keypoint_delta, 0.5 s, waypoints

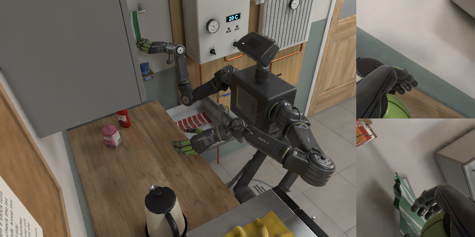R -271 631 1511, -79 -42 44, -48 -1 -88, 39, tips 15 20 124, 21 74 125, 4 74 125, -13 75 122, -27 77 109. L -53 748 813, -75 34 56, 60 0 80, 73, tips 15 -3 124, 21 -91 125, 4 -91 125, -13 -91 122, -27 -93 108. Base. Camera 2002, -6 62 78, 100 9 0

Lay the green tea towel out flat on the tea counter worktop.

R486500493497500495501500503t500501500i500499500m500499500r500500500l499499500 L500500500503500504498500497t500500500i500500500m500499500r500499500l500500500 B500500500
